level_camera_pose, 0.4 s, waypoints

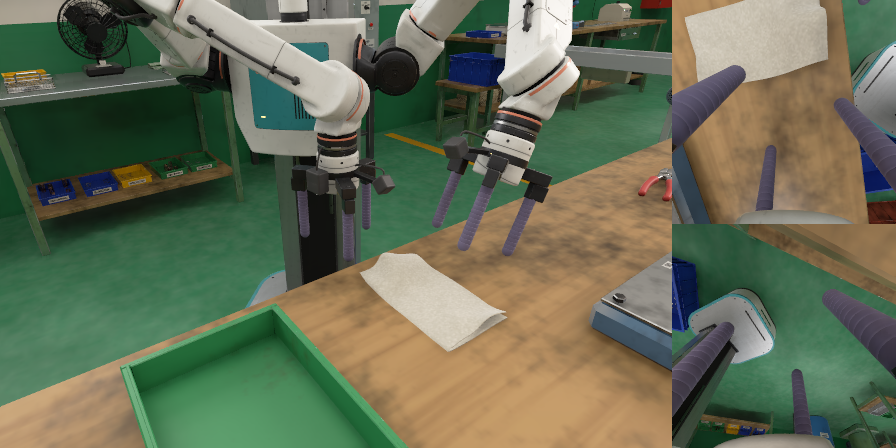R -4 380 689, 0 100 0, 21 0 -98, 116. L 193 331 586, -34 91 -22, -56 0 83, 116. Camera 1198, -1 46 89, 100 3 0
R499595422500600500521500402116 L548583396466591478444500583116

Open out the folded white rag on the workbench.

R499595422500600500522500402116 L544582390475596484446500584098
